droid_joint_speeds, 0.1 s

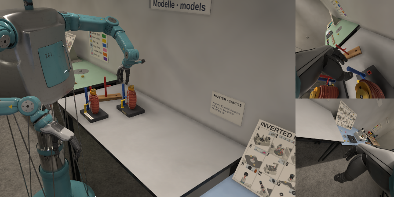R joints -17 58 -5 121 30 -53 36, 367 -370 176, 1 0 -100, 100 0 1, 65, tips 15 7 125, 21 87 126, 4 87 125. L joints 80 55 -110 97 -94 99 9, 330 387 192, -2 -1 -100, 81 -59 -1, 40, tips 15 -20 124, 21 -74 125, 4 -75 125. Torso joints 489. Base. Camera 851 -1048 750, -22 89 -41, 97 25 0

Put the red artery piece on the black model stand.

[0.01, 0.00, 0.00, -0.01, 0.01, 0.00, -0.01, 0.32, 0.000, 0.000, 0.000, 0.000, 0.000, 0.000, 0.000, 0.000, 0.000, 0.03, 0.23, 0.06, 0.16, 0.14, 0.02, 0.29, 0.59, 0.000, 0.000, 0.000, 0.000, 0.000, 0.000, 0.000, 0.000, 0.000, 0.000, 0.000, 0.000, 0.00]
